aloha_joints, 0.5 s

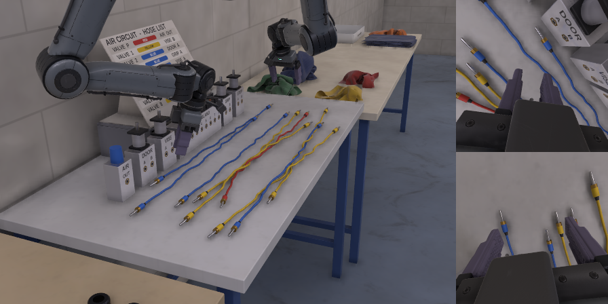R joints 2 21 26 78 -12 -75 58, 422 -613 132, 11 -33 -94, -95 -31 0, 94. L joints 21 31 -104 116 26 -97 138, 168 88 116, 23 21 -95, 88 -46 11, 29. Torso joints 693. Base. Camera -893 809 625, 71 -60 -38, -65 -76 -3
[0.368, 0.536, -1.814, 2.024, 0.448, -1.688, 2.410, 0.31, 0.042, 0.364, 0.451, 1.357, -0.211, -1.303, 1.014, 1.00, 0.693, 0.000, 0.000, 0.000]

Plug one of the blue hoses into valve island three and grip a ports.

[0.395, 0.504, -1.809, 1.946, 0.555, -1.743, 2.618, 0.31, 0.240, 0.397, 0.212, 1.045, -0.075, -1.183, 1.065, 0.32, 0.693, 0.000, 0.000, 0.000]
